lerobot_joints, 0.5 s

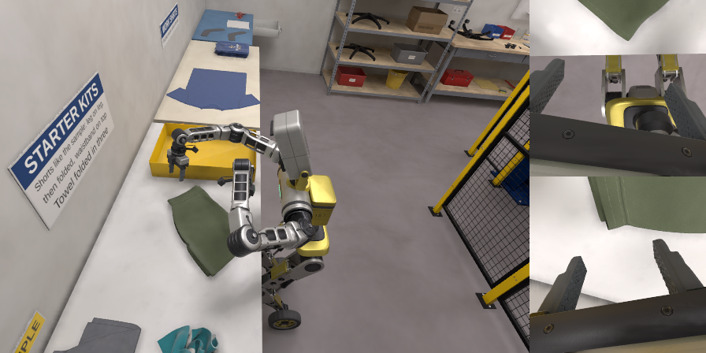R joints 100 28 -87 60 -82 88 -12, 596 -174 992, 14 18 -97, -70 71 3, 72. L joints 121 31 -81 117 -49 100 -104, 269 81 1081, -9 2 -100, -27 -96 0, 107. Torso joints 340. Base. Camera 314 882 2010, -10 -72 -68, -99 4 11
{"right_j1.pos": 99.8, "right_j2.pos": 28.1, "right_j3.pos": -87.3, "right_j4.pos": 59.9, "right_j5.pos": -81.8, "right_j6.pos": 88.3, "right_j7.pos": -11.8, "right_grip.pos": 66, "left_j1.pos": 121.2, "left_j2.pos": 31.2, "left_j3.pos": -81.3, "left_j4.pos": 116.8, "left_j5.pos": -49.0, "left_j6.pos": 100.0, "left_j7.pos": -104.4, "left_grip.pos": 97, "t1.pos": 339.9, "forward.pos": 0.0, "left.pos": 0.0, "turn_left.pos": 0.0}

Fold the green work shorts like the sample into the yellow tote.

{"right_j1.pos": 92.7, "right_j2.pos": 31.5, "right_j3.pos": -90.3, "right_j4.pos": 63.9, "right_j5.pos": -83.4, "right_j6.pos": 86.3, "right_j7.pos": -10.4, "right_grip.pos": 66, "left_j1.pos": 121.2, "left_j2.pos": 31.2, "left_j3.pos": -81.3, "left_j4.pos": 116.9, "left_j5.pos": -49.0, "left_j6.pos": 100.0, "left_j7.pos": -104.4, "left_grip.pos": 97, "t1.pos": 339.9, "forward.pos": -0.1, "left.pos": 0.0, "turn_left.pos": 0.0}
